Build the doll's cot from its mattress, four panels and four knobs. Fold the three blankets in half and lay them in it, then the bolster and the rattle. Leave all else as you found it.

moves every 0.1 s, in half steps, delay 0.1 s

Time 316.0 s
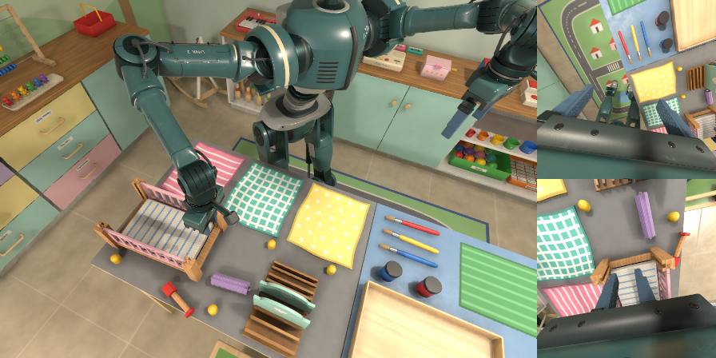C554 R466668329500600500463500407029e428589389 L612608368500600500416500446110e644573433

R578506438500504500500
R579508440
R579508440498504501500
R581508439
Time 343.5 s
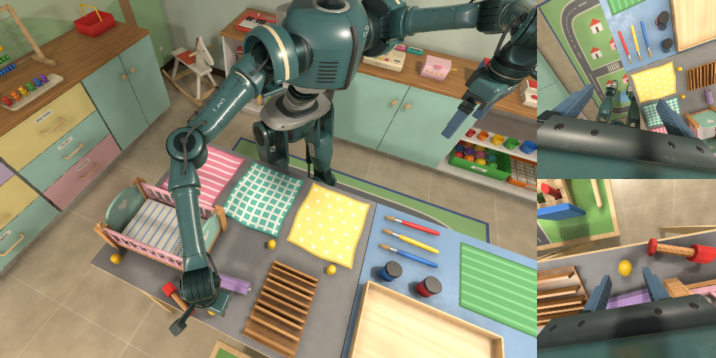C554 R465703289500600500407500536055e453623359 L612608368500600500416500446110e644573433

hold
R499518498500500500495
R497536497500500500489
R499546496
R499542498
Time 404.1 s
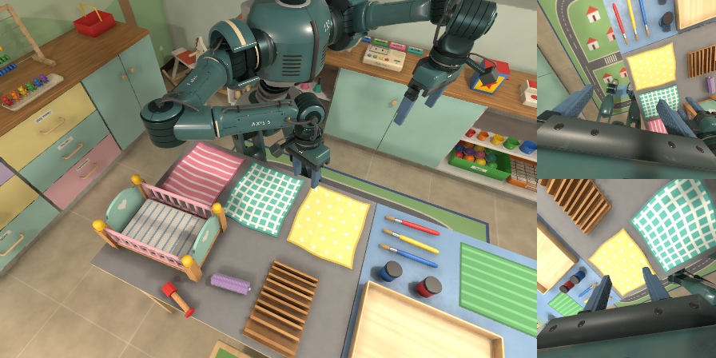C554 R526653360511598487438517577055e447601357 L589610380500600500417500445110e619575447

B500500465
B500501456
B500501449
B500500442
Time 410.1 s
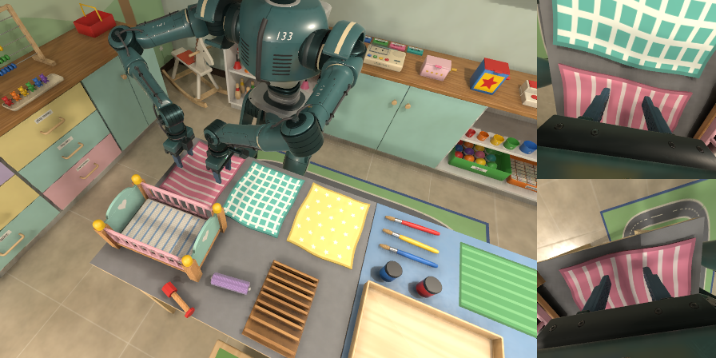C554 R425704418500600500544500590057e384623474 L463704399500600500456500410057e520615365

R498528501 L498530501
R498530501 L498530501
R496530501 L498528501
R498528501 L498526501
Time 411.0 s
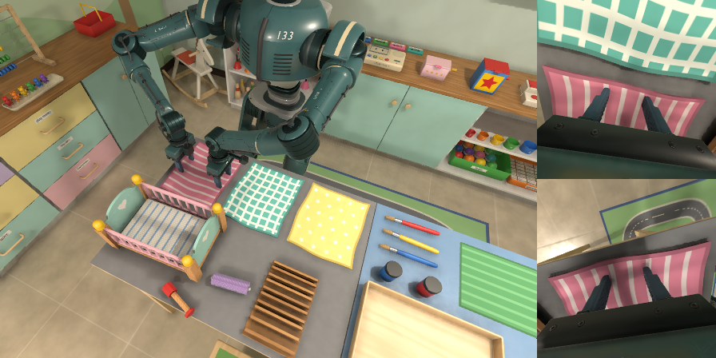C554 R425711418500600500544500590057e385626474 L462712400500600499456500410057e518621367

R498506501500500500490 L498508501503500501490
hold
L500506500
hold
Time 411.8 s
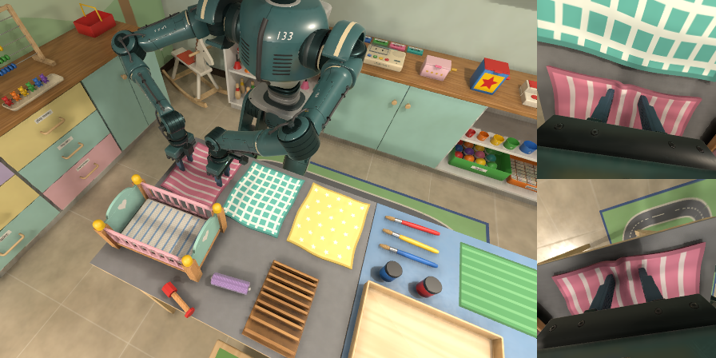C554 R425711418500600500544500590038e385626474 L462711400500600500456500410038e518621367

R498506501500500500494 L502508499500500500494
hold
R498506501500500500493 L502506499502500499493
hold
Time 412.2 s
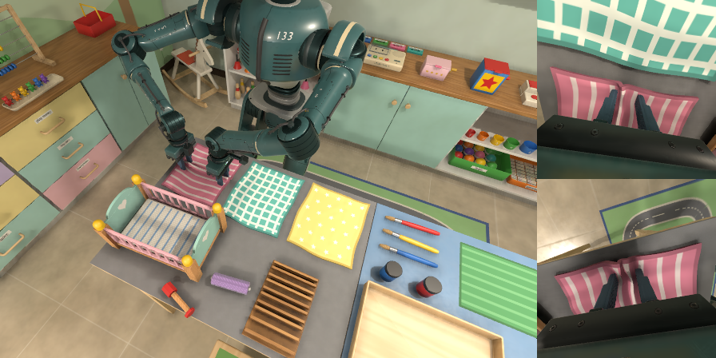C554 R425711418500600500544500590028e385626474 L462711400499600500456499410028e518621367

R498506501503500501494 L502508499499498498494
hold
R498506501500500500500 L502508499500500500500
hold
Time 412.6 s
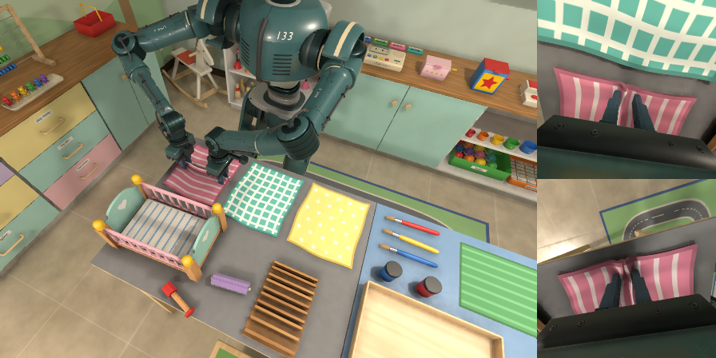C554 R425711418500600500544500590021e385626473 L462711400500600499456499410022e518621367

R498506501500500500494 L502506499502500499493
hold
hold
hold
R498506501500500500493 L501508497499500498494
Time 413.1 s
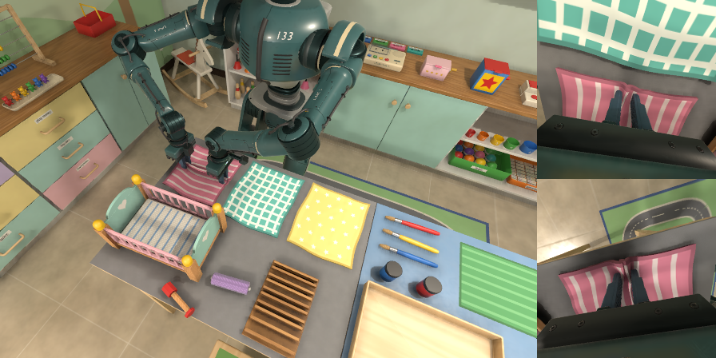C554 R425711418500600500544500590017e385626474 L462711400500600500456500410017e519621367

hold
hold
hold
R496506501501500502495 L501508497500498500493
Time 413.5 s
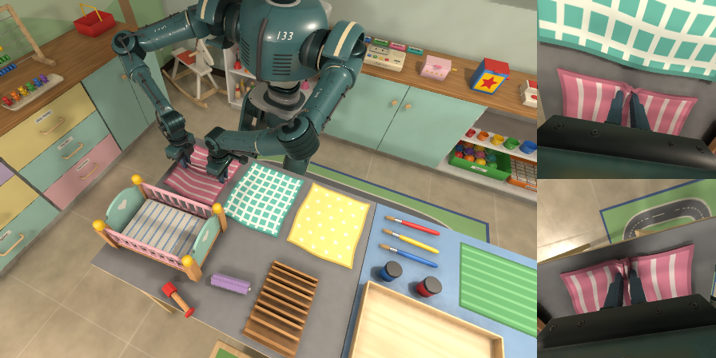C554 R425711418500600500544500590012e385626474 L462711400500600500456500410013e518621367

hold
hold
L501508496
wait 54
R496486501e496486499 L501486496
R496462501 L501464496e504470492
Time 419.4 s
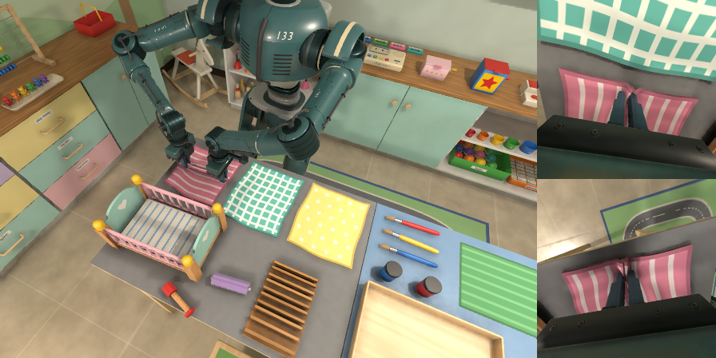C554 R425711418500600499544501590008e385626474 L462711400500600500456500410008e518621367

R498448501 L501450496
R500444500 L501446497
R500446500 L502446499
R497446499 L499446498498502501490
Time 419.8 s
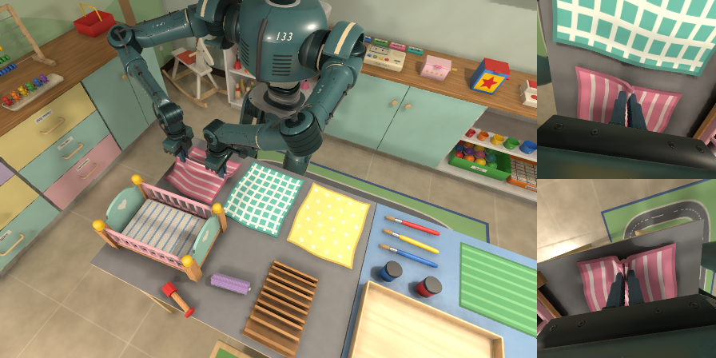C554 R425701418500600500544500590008e383621475 L462702400500600500457500410006e520614365

R497448499 L499448498
R499448498498500501500 L499448498498500501500
R499448498 L501448497
R499446498496502501500 L499446498496500501500
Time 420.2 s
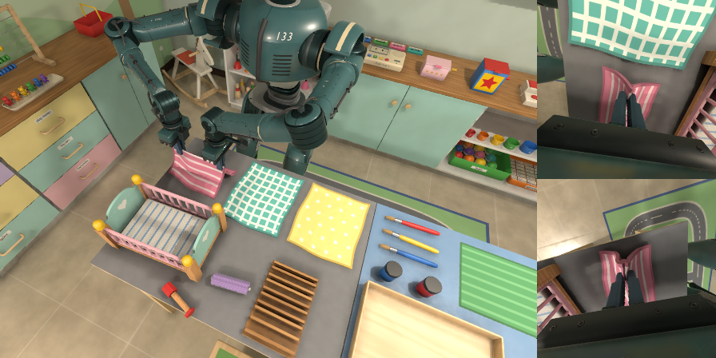C554 R424690418499600499544501590008e382617477 L462691399499600499456499410005e521607364

R499446496 L499448498
R498448494496500501500 L498448494496500501500
R497448491494500502500e499472503 L499448492494498502500
R496448487495500504500 L496448489494498502500
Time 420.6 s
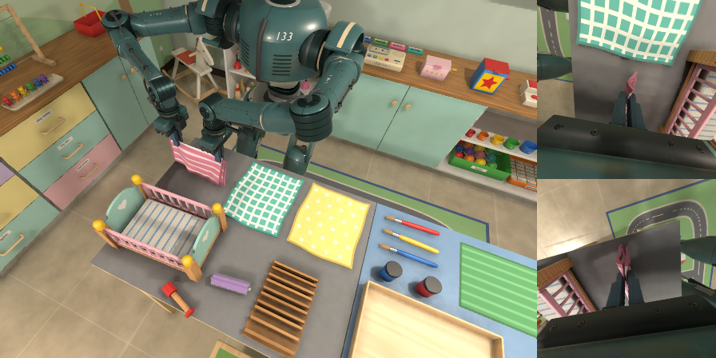C554 R424678417499600496544504590008e381612479 L461679399498600497456496410005e523601363

R494450483495498504500 L495450485494500502500
R493452479495498504500 L493450479492500503500
R491452473493498504500 L494452477491498503500
R492452471491498503500 L494452475491496503500e510466503
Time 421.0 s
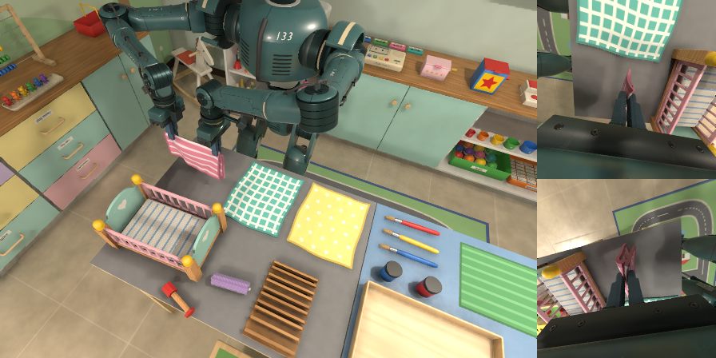C554 R423668414496600492543509590008e381607478 L460668396496600492457491410005e525594363

R490456470491498503500 L492454471491498503500e510464505
R489456468491498505500 L492456469491498503500
R490458465491498505500 L492456469491498503500
R491460467491498505500 L492460469489496506500
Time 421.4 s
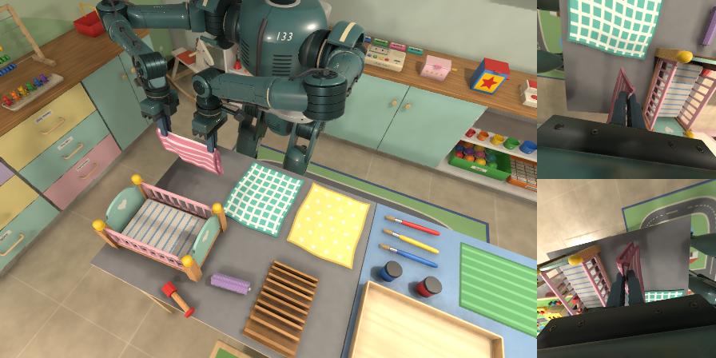C554 R421657406493599485541516590007e382603476 L459657389493599485459484410005e528586364

R493476479493498504500 L495474479
hold
hold
hold
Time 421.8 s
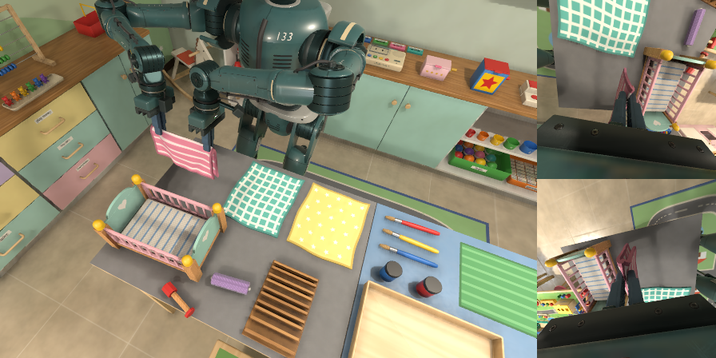C554 R420652403491598481540521589007e382602475 L458652386491598481460479410004e529584364

hold
hold
hold
hold
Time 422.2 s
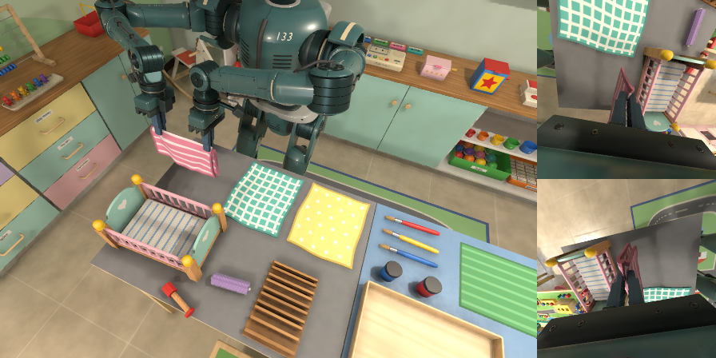C554 R420652403491598481540521589007e382602475 L458652386491598481460479410004e529584364

hold
hold
hold
hold
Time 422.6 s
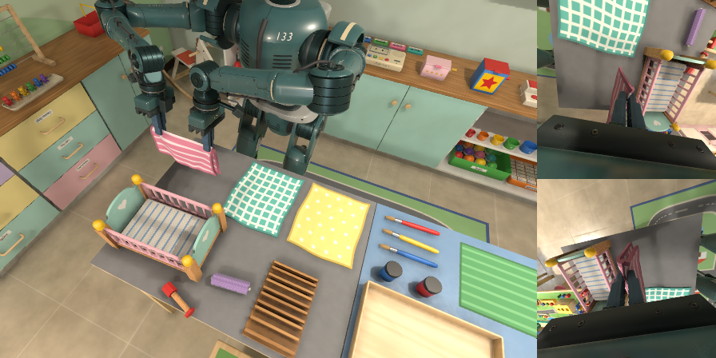C554 R420653403491598481540521589007e382602475 L458652386491598481460479411004e529584364

hold
hold
hold
hold
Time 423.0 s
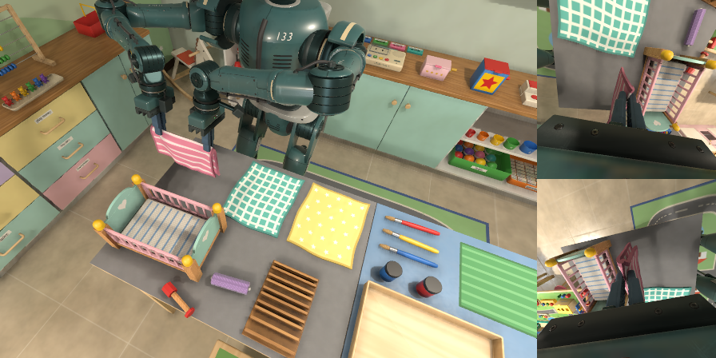C554 R420653403491598481540521589007e382602475 L458653386491598481460479411004e529584364

hold
hold
hold
hold
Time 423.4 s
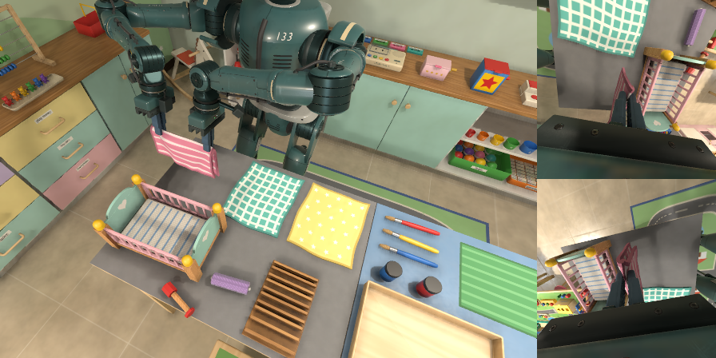C554 R420653403491598481540521589007e382602475 L458653386491598481460479411004e529584364

hold
hold
hold
hold
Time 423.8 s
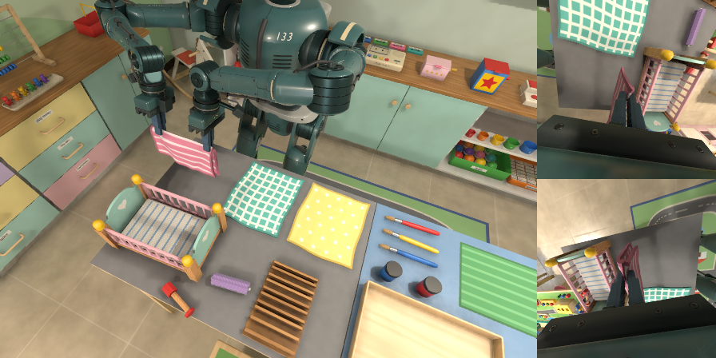C554 R420653403491598481540521589007e382602475 L458652386491598481460479411004e529584364

hold
hold
hold
R498490475498500501500 L500490475498500501500
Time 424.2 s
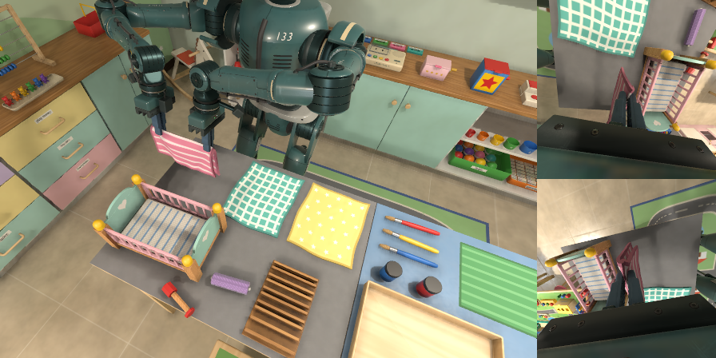C554 R420653403491598481540521589007e382602475 L458652386491598481460479411004e529584364

R495480449496498501500 L500480449496498501500
R495476436496498501500e513484458 L498478437494496502500
R495480436494498502500e515486457 L496480438494496502500
R491482437495498504500e516488459 L494482439494498502500
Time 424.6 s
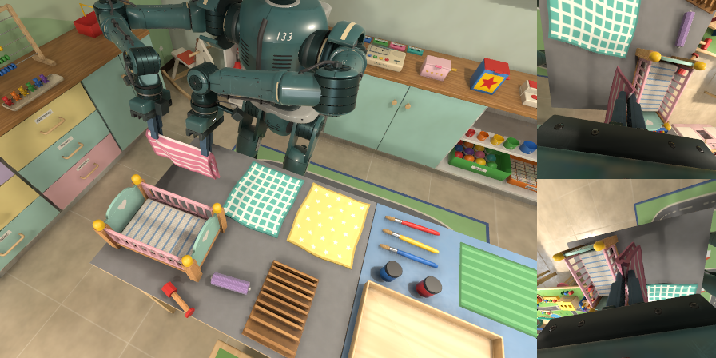C554 R420649394491597479539522589007e384600469 L457649377491597479462477410004e532583363

R490486438495498504500 L491484437494498502500
R485490437494498502500 L489490436494498502500
R483494436494498502500 L485494437494498502500
R479498437495498504500 L481498439492498503500
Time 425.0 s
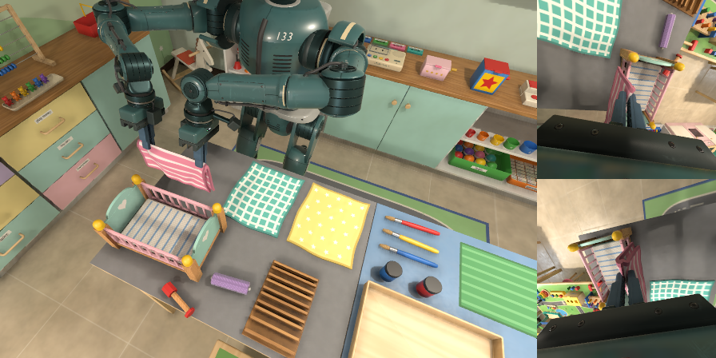C554 R418646381490597476537526589007e387598460 L456646364490597476463474411004e534583363

R477500438495498504500 L479500439492498503500
R475502439494498502500 L478504440494498502500
R475504439494498502500 L477504438494498502500
R473506439495498504500 L475504439494498502500
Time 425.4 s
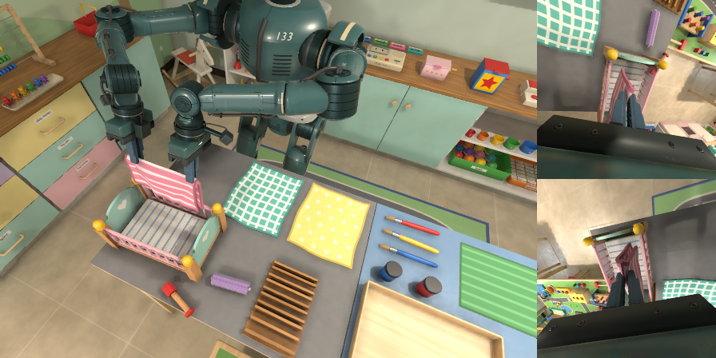C554 R413646367489596473535529589007e391599452 L451646351489595472465470411004e532586363

R474506441493500504500e523502467 L476506441494498502500
R474506441e526500466 L478508442
R474508441496500501500e531506460 L478510442496500501500
R474514441e537510454 L478516442
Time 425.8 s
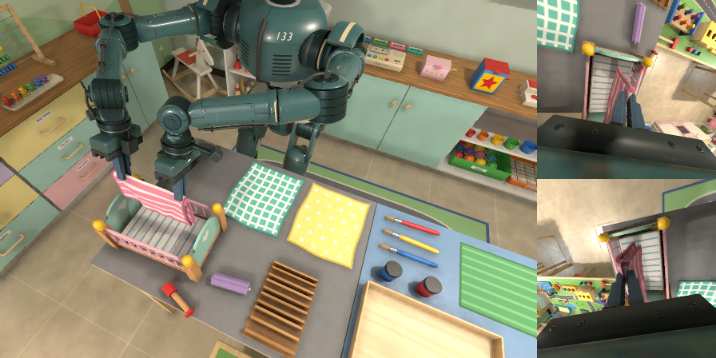C554 R408647354488594469534533588007e397600444 L446647339488595470466467412004e527589363

R474520443499500503500 L477520444
R476528449 L481530450
R478538455 L482538453
R483550463 L485548463
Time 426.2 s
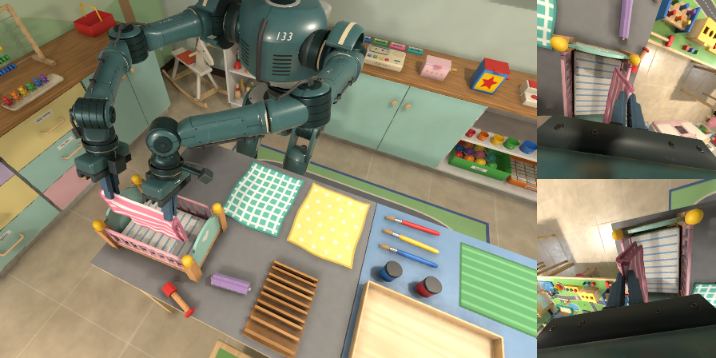C554 R403651342488594469534533588007e406603434 L442651327488594469466467412004e520595365

R487556473 L489556474
R490562482 L494562483
R492560490 L497558491
R494538496 L499538496
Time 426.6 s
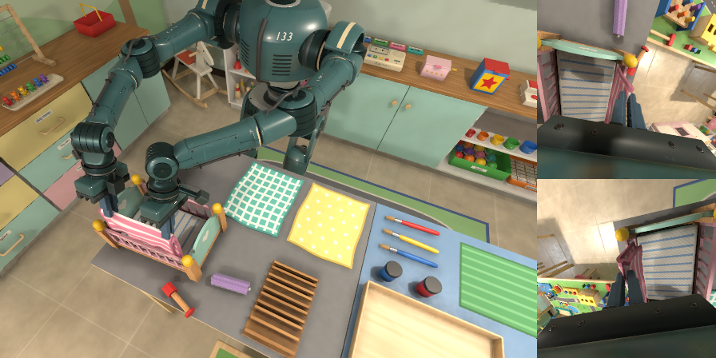C554 R401662336488594469534533588007e413609428 L439662321488594469466467412004e515603368

hold
hold
hold
R496502501
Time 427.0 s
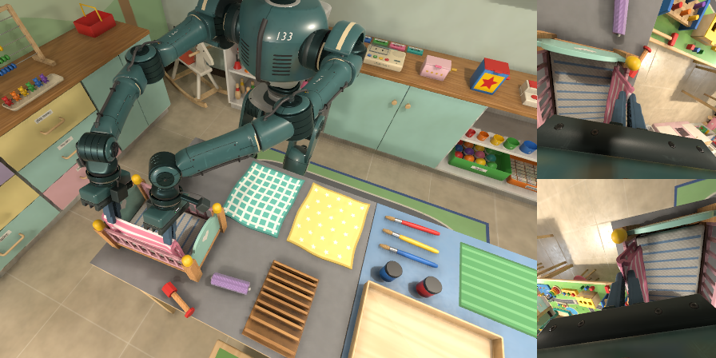C554 R401667335488594468534534588007e415612427 L439667320487594469466466412004e514606368

hold
hold
hold
hold
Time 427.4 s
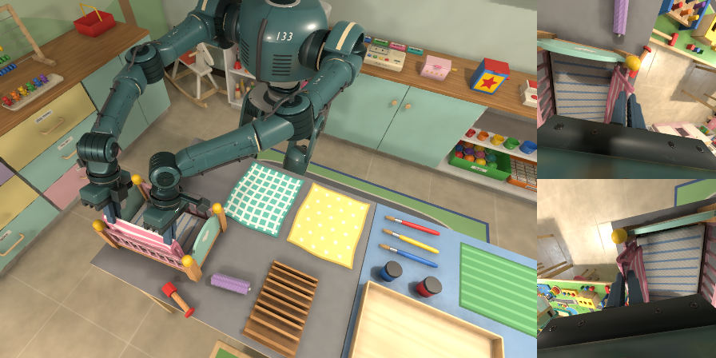C554 R401667335488594468534534588007e415612427 L439667320487594469466466412004e514606368

hold
hold
hold
R501512510502500499500 L503514509
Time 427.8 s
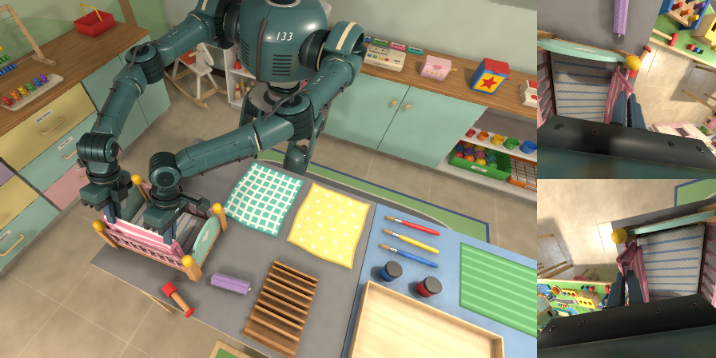C554 R401667335488594468534534588007e415612427 L439667320487594469466466412004e514606368

R505524520 L508524518501498497500
R507528527504500499500 L510528524503498497500
R507524527506500498500 L509526527506500498500
R508524529506500498500e479504513 L512524528506500498500
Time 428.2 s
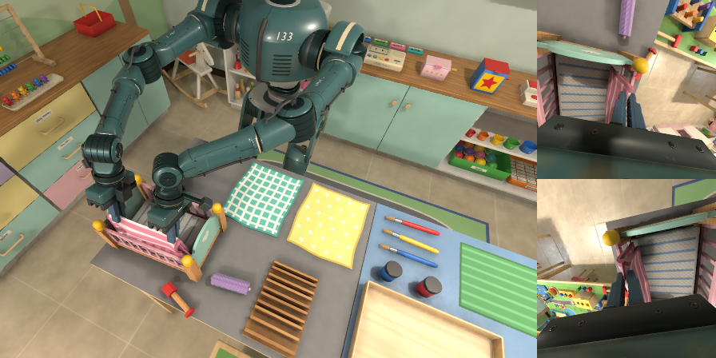C554 R402671338489595470534532588007e411614430 L440671323489595470466468412004e515606367

R508524531506500498500e478500516 L512522528506500498500
R508524531506500498500 L512522528506500498500
R508526531508500497500 L512524528508500497500
R508528529508500497500 L511528526508500497500
